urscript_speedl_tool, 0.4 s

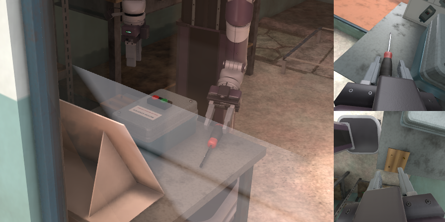R -87 667 1622, 0 100 0, -28 0 -96, 41. L 161 782 1409, -29 53 -80, -94 -2 33, 44. Base. Camera 827, 1 46 89, 100 -2 0

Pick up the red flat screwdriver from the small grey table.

speedl(in_tool([0.000, 0.000, 0.000, 0.00, 0.00, 0.00]), a=5) # right
rq_move(144) # right
speedl(in_tool([-0.033, -0.005, 0.037, 0.00, 0.84, 0.06]), a=5) # left
rq_move(144) # left
set_base([0.000, 0.000, 0.000])
